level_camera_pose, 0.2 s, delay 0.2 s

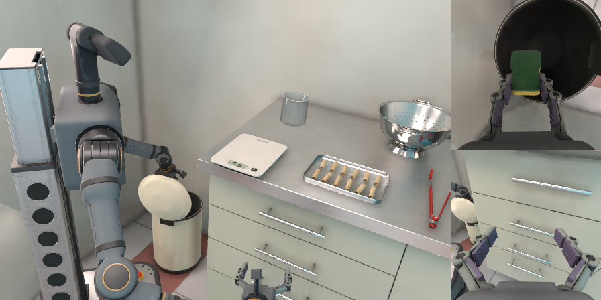R 151 824 822, 25 7 97, 96 -13 -24, 106. L -197 1137 1623, 19 96 19, -39 25 -89, 47. Camera 1543, 2 49 87, 100 -5 0
R538706456525507597596487476106 L451784656519596519461525411047

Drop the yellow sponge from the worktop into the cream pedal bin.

L451790656519596520461526411045
